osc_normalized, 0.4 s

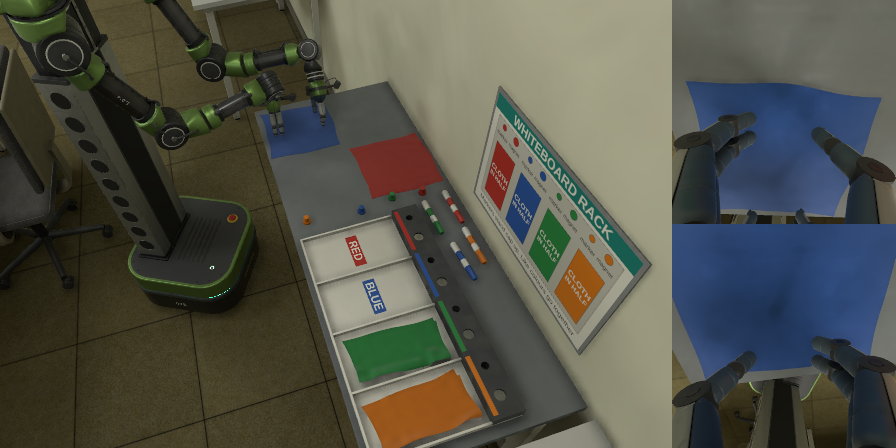R 434 173 36, 0 0 -100, 42 -91 1, 60, tips 0 -39 145, 12 38 146, -12 37 147. L 580 246 38, 0 0 -100, 43 -90 0, 60, tips 0 39 145, 12 -38 147, -12 -38 146. Base. Camera 983 -1149 1227, -16 60 -78, 98 19 -6

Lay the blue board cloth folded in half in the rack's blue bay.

[-0.001, -0.004, -0.003, 0.000, 0.000, 0.000, 0.05, 0.000, 0.000, 0.000, 0.000, 0.000, 0.000, 0.000, 0.000, 0.000, 0.001, -0.004, -0.003, 0.000, 0.000, 0.000, 0.04, 0.000, 0.000, 0.000, 0.000, 0.000, 0.000, 0.000, 0.000, 0.000, 0.000, 0.000, 0.000]
